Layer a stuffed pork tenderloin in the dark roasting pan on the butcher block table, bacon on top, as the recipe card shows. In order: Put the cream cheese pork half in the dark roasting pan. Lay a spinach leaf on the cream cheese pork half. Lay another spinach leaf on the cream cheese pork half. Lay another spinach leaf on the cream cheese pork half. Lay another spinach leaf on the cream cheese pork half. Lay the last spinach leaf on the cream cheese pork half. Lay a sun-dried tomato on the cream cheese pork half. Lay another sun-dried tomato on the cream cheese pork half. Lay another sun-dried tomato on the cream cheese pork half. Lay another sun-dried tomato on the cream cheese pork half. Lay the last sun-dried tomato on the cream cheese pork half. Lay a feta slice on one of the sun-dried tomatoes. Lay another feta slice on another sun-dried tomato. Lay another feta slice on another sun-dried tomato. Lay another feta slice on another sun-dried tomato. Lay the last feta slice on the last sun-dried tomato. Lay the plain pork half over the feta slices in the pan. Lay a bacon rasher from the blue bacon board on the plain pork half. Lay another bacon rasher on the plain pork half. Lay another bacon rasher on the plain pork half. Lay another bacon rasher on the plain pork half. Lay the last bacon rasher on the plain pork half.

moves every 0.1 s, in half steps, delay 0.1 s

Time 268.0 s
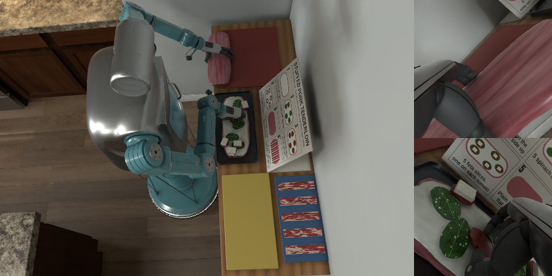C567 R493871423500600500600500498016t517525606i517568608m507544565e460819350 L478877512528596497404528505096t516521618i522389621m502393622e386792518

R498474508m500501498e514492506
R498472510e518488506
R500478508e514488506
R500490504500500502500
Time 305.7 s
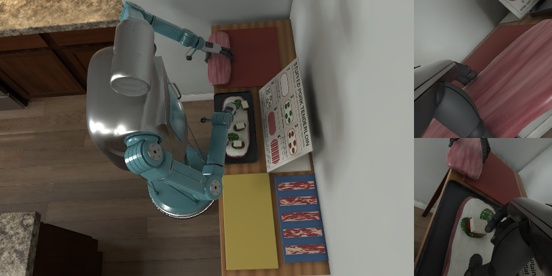C567 R488863420500600501540499592027t516518607i516576608m507544574e467815327 L478877512528596497404528505096t516521618i522389621m502394622e386792518

R494500472500536500500
R494500472500538500500
R494500470498538500500
R494500470498538498500
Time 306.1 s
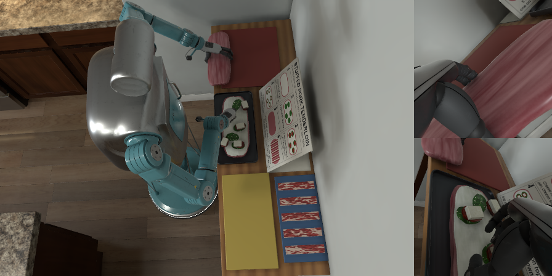C567 R487863413500600500566500575027t516518607i516576608m507544574e457820323 L478877512528596497404528505096t516521618i522389621m502394622e386792518

R492500470500538498500
R494500470500538500500
R494500470500538500500
R494500472500536500500
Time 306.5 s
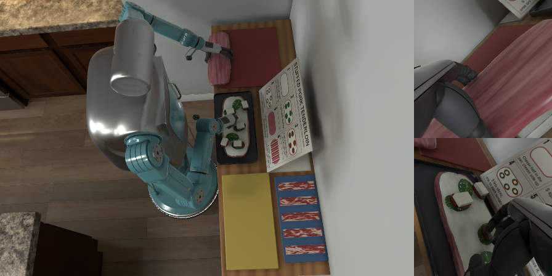C567 R485863407500600501584499554027t516518607i516576608m507544574e449824322 L478877512528596497404528505096t516521618i522389621m502394622e386792518

R494502470498536500500
R492502470498538500500e472510506
R492502472500538500500
R494500472500538500500
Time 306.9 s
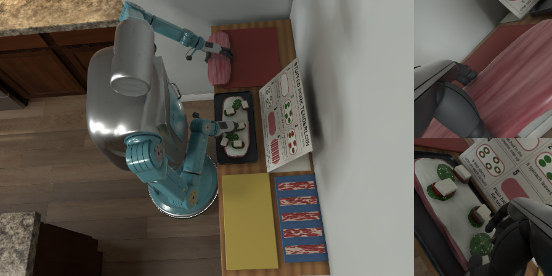C567 R484864401500600501596500528027t516518607i516576608m507544574e442826323 L478877512528596497404528505096t516521618i522389621m502394622e386792518

R494500470500538500500
R494500470498536500500
R494500470498536500500
R496500478500534500500
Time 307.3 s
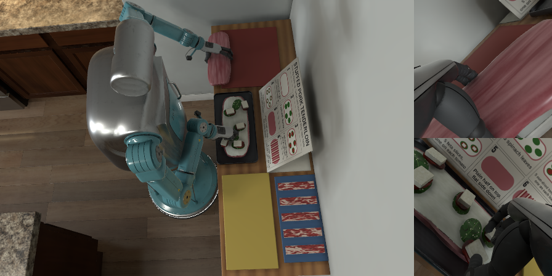C567 R483864394500600500600500501027t516518607i516576608m507544574e436828325 L478877512528596497404528505096t516521618i522389621m502394622e386792518

R498500490500526500500
R500502498498526500500
R498500500498532498500e491506536
R498500500500536498500
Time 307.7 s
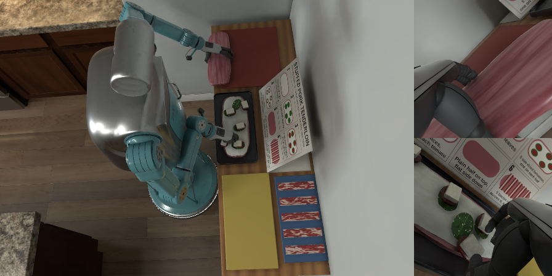C567 R483864393500600500598500479027t516518607i516576608m507544574e433829330 L478877512528596497404528505096t516521618i522389621m502394622e385792518

R500500500500538500500
R500500500500534500500
R500500500500528500500
R500500500500518500500
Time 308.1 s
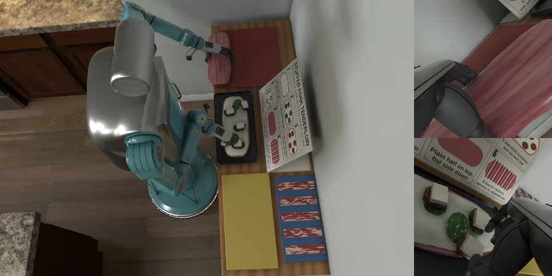C567 R483864393500600501590500456027t516518607i516576608m507544574e430830338 L478877512528596497404528505096t516521618i522389621m502394622e385792518

hold
hold
R500502500500510498500t500499500i500502500
R500504500502520494500
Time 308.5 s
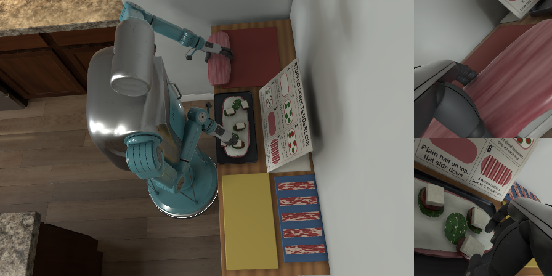C567 R483864393501600500587499450027t516518607i516576608m507544574e429830340 L478877512528596497404528505096t516521618i522389621m502394622e385792518

R498504500502524494500
R498504498502524494500
R500510500502520494500
R500514500502514496500
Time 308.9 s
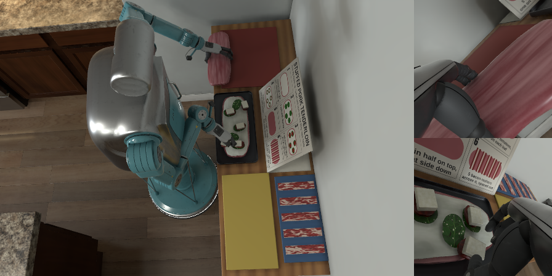C567 R483865393506600501577497437029t516517607i516577608m507544574e427830344 L478877512528596497404528505096t516521618i522389621m502394622e385792518

R500520500e502500500
R500522498
R500522498
R500518500
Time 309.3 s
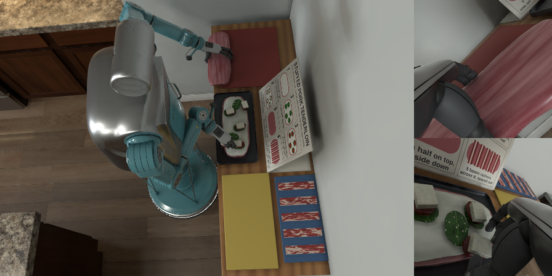C567 R483870393506600502575496434029t516517607i516577608m507544574e427830344 L478877512528596497404528505096t516521618i522389621m502394622e385792518

R500514500
R500510500
hold
Rm499500501
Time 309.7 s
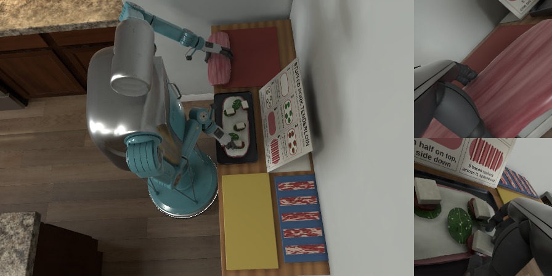C567 R483871393506600502575496434029t516517607i516577608m507544573e427830344 L478877512528596497404528505096t516521618i522389621m502394622e386792518

hold
Rm499500502
Rm500500502
hold
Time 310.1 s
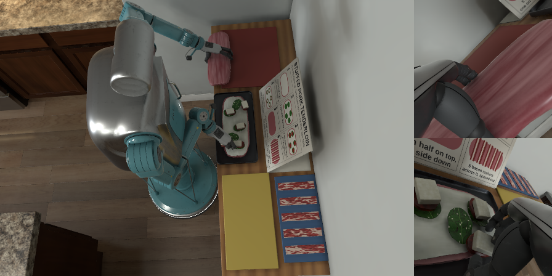C567 R483871393506600502575496434029t516517607i516577608m506543573e427830344 L478877512528596497404528505096t516521618i522389621m502394622e385792518

Rt500504500i500497500
Rt500506500i500495500m500500501
Ri500495500
Rt500502500i501495500
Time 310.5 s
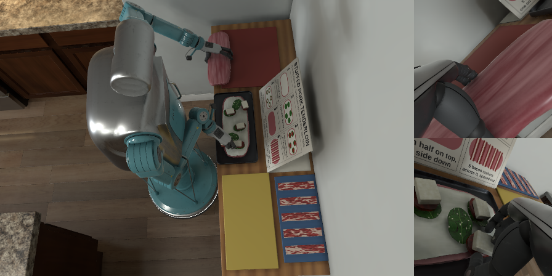C567 R483871393506600502575496434023t516521607i516573608m506543574e427830344 L478877512528596497404528505096t516521618i522389621m502394622e385792518

Rt500497500i501495500
Ri501495500
Ri501495500
Ri501495500
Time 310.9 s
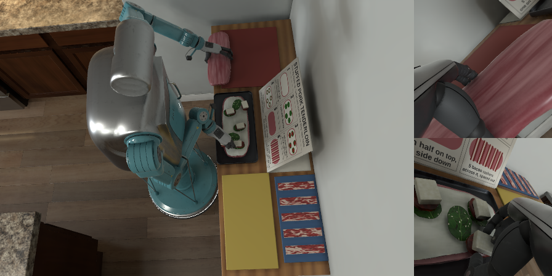C567 R483871393506600502575496434022t516518607i518568608m506543573e427830344 L478877512528596497404528505096t516521618i522389621m502394622e385792518

Rt500501499i500499499
Rt500504499i500498498m500500499
Rt500506498i500496497m500500497
Rt500506499i500495498
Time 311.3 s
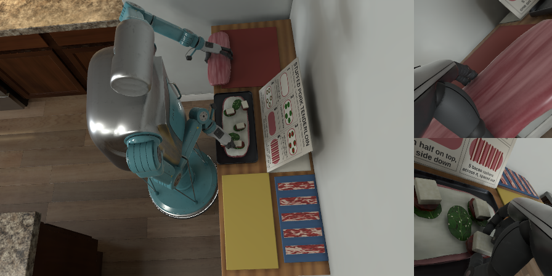C567 R483871393506600502575496434020t517521607i517567608m506543572e427830344 L478877512528596497404528505096t516521618i522389621m502394622e385792518

Rt500504499i501494498m500500497
Rt499503499m500500497
Rm500500497
Rm500500497
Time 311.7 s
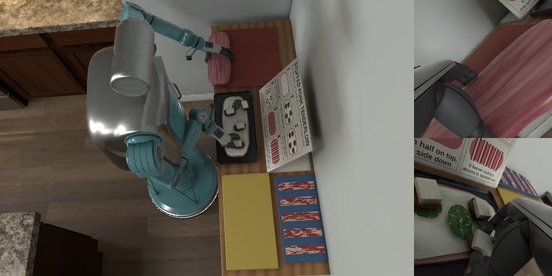C567 R483871393506600502575497434018t517522607i517568608m506543568e427830344 L478877512528596497404528505096t516521618i522389621m502394622e385792518

hold
Rm501500497
hold
R504500492
R508498486m500501498
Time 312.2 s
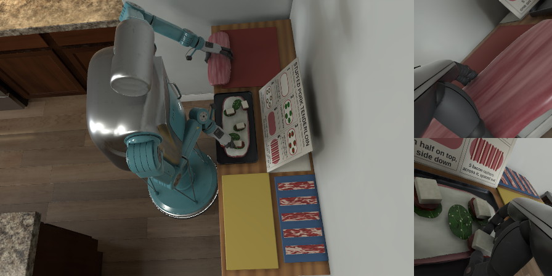C567 R483871393506600502575497434018t517522607i517568608m507543564e427830344 L478877512528596497404528505096t516521618i522389621m502394622e385792518

R510498482
R512498484t499504499i501492498m500501499
R510500484
R510500486
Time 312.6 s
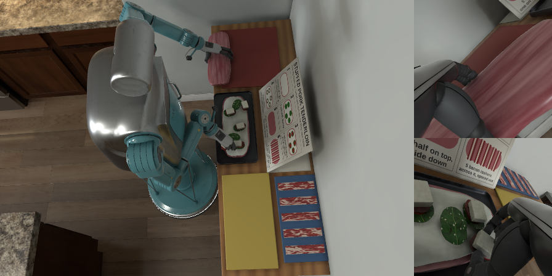C567 R485871390506600502575497435017t517523607i518566608m507544563e428830341 L478877512528596497404528505096t516521618i522389621m502394622e385792518

R506500490
hold
hold
hold
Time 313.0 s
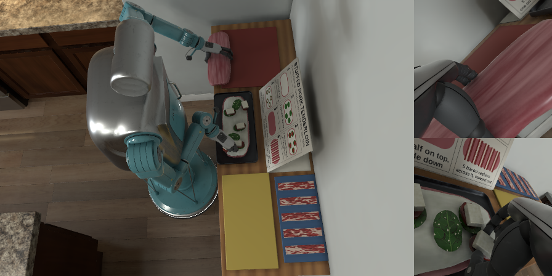C567 R486871388506600502575497434017t517523607i517566608m507545563e428830340 L478877512528596497404528505096t516521618i522389621m502394622e385792518

R502502496
R504502494
R506502494
R506504494
hold
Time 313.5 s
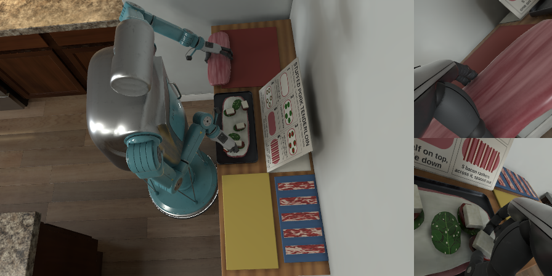C567 R487871387506600502575497434017t517523607i517566608m507545563e428830340 L478877512528596497404528505096t516521618i522389621m502394622e385792518

R502506496
hold
R500506498
hold
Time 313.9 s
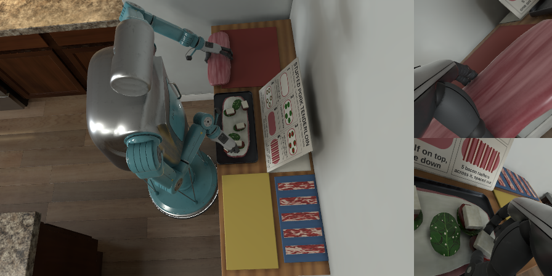C567 R488871387506600502575497434017t517523607i517566608m507545563e428830340 L478877512528596497404528505096t516521618i522389621m502394622e385792518

hold
Rt500502499i501496499
Rt500500501i500499500
Rt500499500i500501500
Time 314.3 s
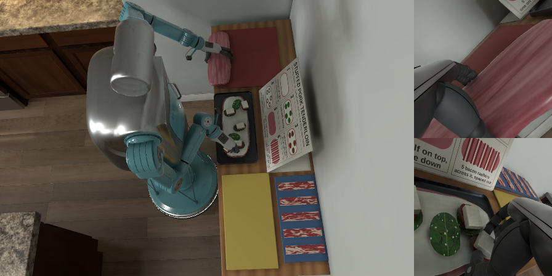C567 R488871387506600502575497434017t517523607i518566608m507545563e428830340 L478877512528596497404528505096t516521618i522389621m502394622e385792518

Rt500498500i500502500
Rt500497500i500503500
Rt499496500i499503500
Rt498494500i499507499m500499504
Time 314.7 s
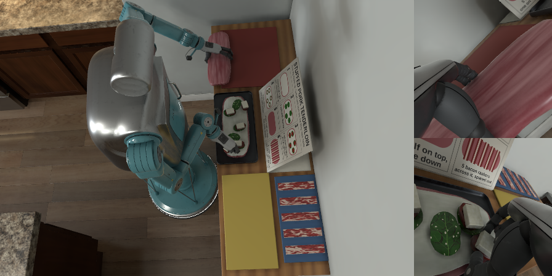C567 R488872387506600502575497434021t517521607i517569608m507545563e428830340 L478877512528596497404528505096t516521618i522389621m502394622e385792518

Ri499505500m500498507
Rt499496500i499503500m499499508
Ri500501500m499500506
Rt501500499m499501505
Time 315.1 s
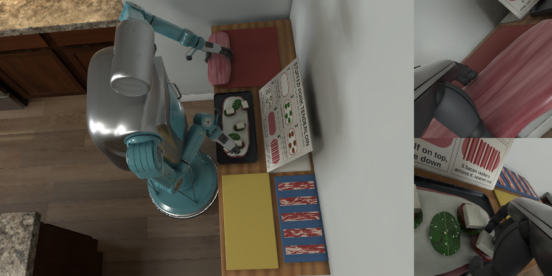C567 R488872387506600502575497434028t515516607i516574608m506543571e428830340 L478877512528596497404528505096t516521618i522389621m502394622e386792518

Rt501502499
R498502498t502504499m500501504
R496502496m500501504
Rm500501504
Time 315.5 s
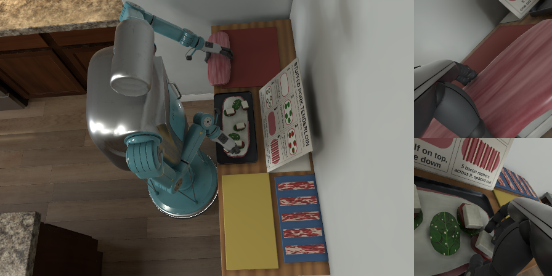C567 R487871387506600502575496434025t517519606i517574608m506543573e428830339 L478877512528596497404528505096t516521618i522389621m502394622e385792518

R496504494t500501500
R496506494m501500503
R496506496
Rm500500503
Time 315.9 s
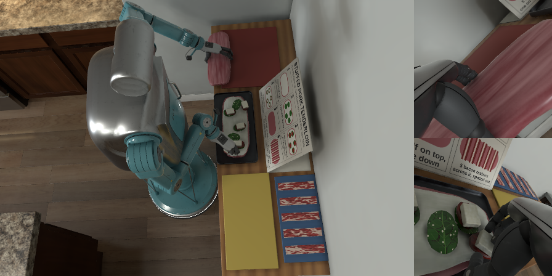C567 R487871386507600502575496434024t517520606i517574608m506544574e428830339 L478877512528596497404528505096t516521618i522389621m502394622e385792518

hold
hold
R498502498
R498498498500500502500
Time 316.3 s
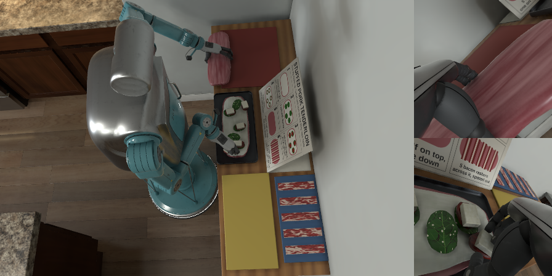C567 R487871386506600502575496434024t517520606i517574608m506543575e427830339 L478877512528596497404528505096t516521618i522389621m502394622e385792518

R496498496496498506500
R496498494494498508500m500500501
R498502494496498506500
R498504498m500500499
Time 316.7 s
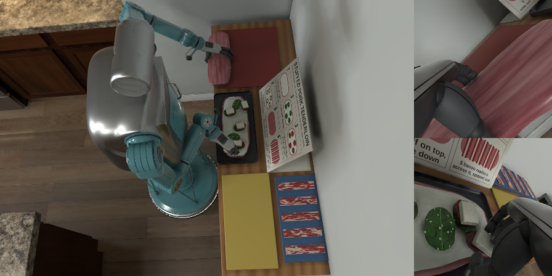C567 R486871385502600499576498436024t517520606i517574608m506543576e428830339 L478877512528596497404528505096t516521618i522389621m502394622e385792518

R498506498m500500498
hold
Rm500500499
R500504500
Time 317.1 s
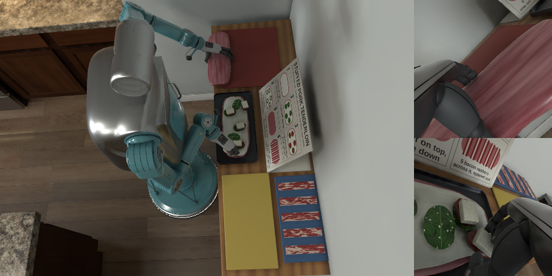C567 R486871385502600499577498436024t517520606i517574608m506544574e428830339 L478877512528596497404528505096t516521618i522389621m502394622e386792518

hold
hold
Rt500502500i500497499
Rt500504501i500495500
Rt500503500i501495500m500500501
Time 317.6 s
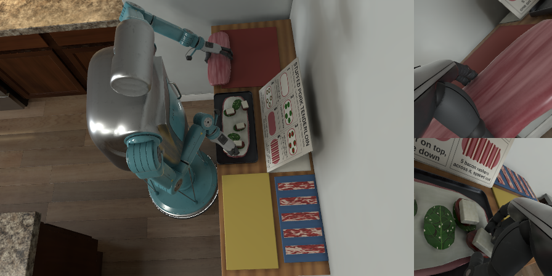C567 R486871385502600498577498436021t517522606i517572607m506544573e428830339 L478877512528596497404528505096t516521618i522389621m502394622e386792518

Rt500504500i500495500
Ri500495500
Rt500498500i501495500
Rt500499499i500499499
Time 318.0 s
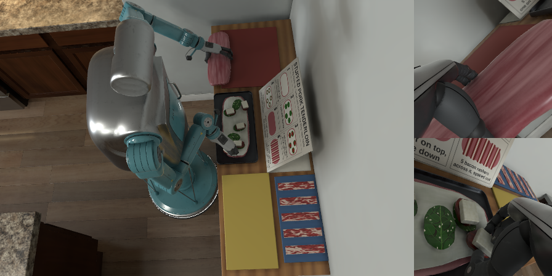C567 R486871385502600498577498436017t517523607i517568608m506544574e428830339 L478877512528596497404528505096t516521618i522389621m502394622e386792518

Rt500502499i501497498m500500498
Rm500500497
R498502500t500504499m500500497
Ri500496499m500500497
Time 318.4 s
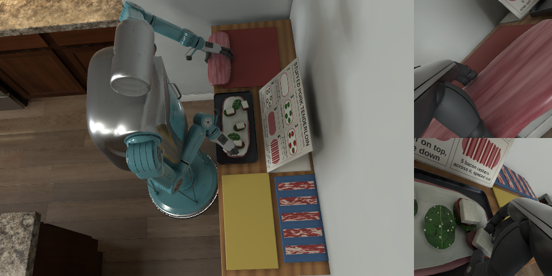C567 R486871385502600499577498436017t517524606i518568607m506544571e428830339 L478877512528596497404528505096t516521618i522389621m502394622e385792518

Rt500503499m500500497
Rt500503499i501494498m500500497
R500498500
R500492500t500504499i501493498m500500497
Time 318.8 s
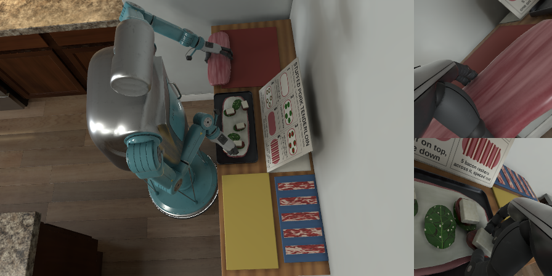C567 R486871385502600499577498436016t517525606i517568608m506544567e428830339 L478877512528596497404528505096t516521618i522389621m502394622e385792518

R500482500
R500474498m500500497e510498498
R500470500
R500474500
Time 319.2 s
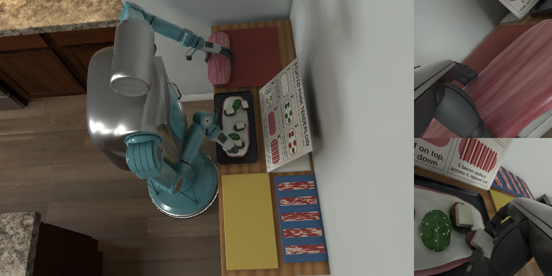C567 R486867385502600499576498436016t517525607i517567608m506544564e429830339 L478877512528596497404528505096t516521618i522389621m502394622e386792518

R500484500m500501499
R500494500
hold
hold
R502500504500484500500
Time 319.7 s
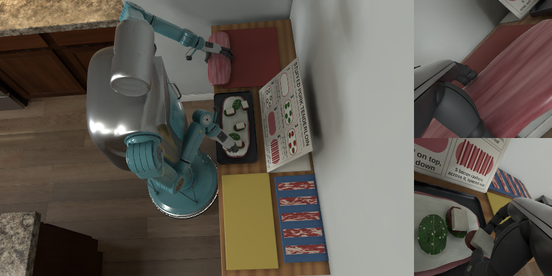C567 R486864385502600499577498436017t517525607i517567608m506545563e430830339 L478877512528596497404528505096t516521618i522389621m502394622e386792518

R504498508500468500500
R504498508500462502500
R504498506500462502500
R502500508500462500500
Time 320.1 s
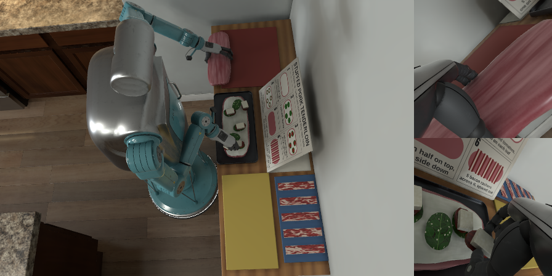C567 R486864387501600499589498454017t517525607i517567608m506545563e431829333 L478877512528596497404528505096t516521618i522389621m502394622e386792518

R502500508502462500500e519494460
R504500508502462500500
R504498508500462500500
R502498510500462500500
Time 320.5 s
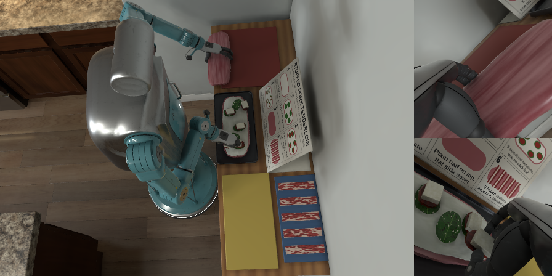C567 R487864389502600499598498480017t517525607i517567608m506545563e435828326 L478877512528596497404528505096t516521618i522389621m502394622e385792518

R502500510500462500500
R504502508500462502500
R504500508500462502500
R504500508502462500500
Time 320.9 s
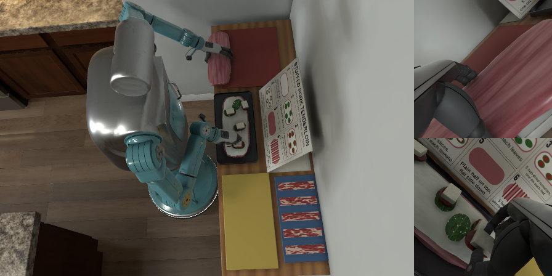C567 R488864391501600499600499505017t517525607i517567608m506545563e438827321 L478877512528596497404528505096t516521618i522389621m502394622e386792518

R504500508502462500500
R504500508500462500500e532480468
R504500508500462500500
R504500508500462502500
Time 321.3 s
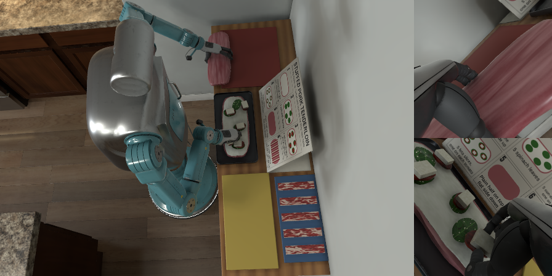C567 R489864393502600499593499536017t517525607i517567608m506545563e445822313 L478877512528596497404528505096t516521618i522389621m502394622e386792518

R502500508500462502500
R504500508502462500500
R504500508502462500500
R504500510500462502500
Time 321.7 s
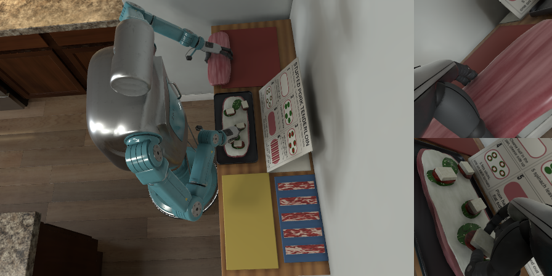C567 R489864395502600500579499561017t517525607i517567608m506545563e451818308 L478877512528596497404528505096t516521618i522389621m502394622e386792518

R504500508500462502500
R504500508500462500500
R504500508500462500500
R504500508500462502500
